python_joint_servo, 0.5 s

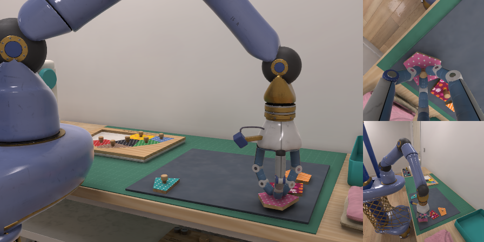R joints 45 51 -24 94 29 41 -102, 299 -446 41, 0 -1 -100, 94 33 0, 11, tips 0 -14 145, 11 6 146, -11 6 146. Torso joints 530. Base. Camera -479 -627 346, 87 45 -20, 46 -89 -1
arm.servo_j([0.781, 0.892, -0.420, 1.636, 0.503, 0.714, -1.783])
arm.gripper.move(0.011)
arm.move_thumb(0.000, -0.014, 0.145)
arm.move_index(0.011, 0.006, 0.146)
arm.move_middle(-0.011, 0.006, 0.146)
torso.move(0.530)
base.move(0.000, 0.000, 0.000)

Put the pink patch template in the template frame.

arm.servo_j([0.683, 0.743, -0.397, 1.779, 0.420, 0.699, -1.885])
arm.gripper.move(0.000)
arm.move_thumb(0.000, -0.003, 0.140)
arm.move_index(-0.004, -0.002, 0.137)
arm.move_middle(0.004, -0.002, 0.137)
